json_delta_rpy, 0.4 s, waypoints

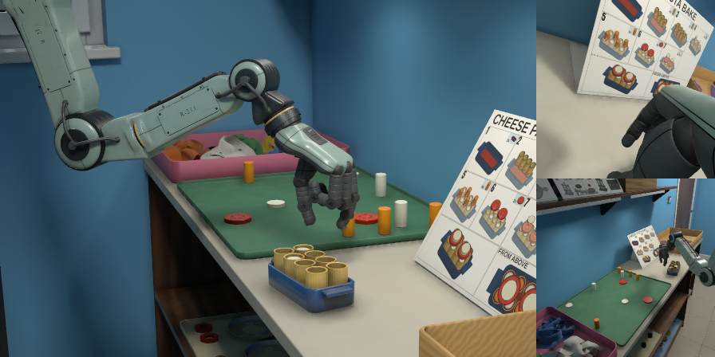R 346 -488 101, -1 1 -100, 36 -93 -1, 22, tips 19 27 149, 20 85 150, 8 52 89, -13 49 80. Base. Camera -686 -1455 501, 66 71 -23, 73 -68 -2

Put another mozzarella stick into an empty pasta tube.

{"arm": {"position": {"x": 157.1, "y": 41.1, "z": 2.8}, "rotation": {"roll": -0.2, "pitch": -0.4, "yaw": 11.5}, "thumb": {"thumb_x": 0.1, "thumb_y": 0.1, "thumb_z": 0.0}, "index": {"index_x": 0.2, "index_y": 0.3, "index_z": -0.1}, "middle": {"middle_x": -0.1, "middle_y": 0.1, "middle_z": 0.2}, "ring": {"ring_x": 0.0, "ring_y": -0.6, "ring_z": -0.6}}}
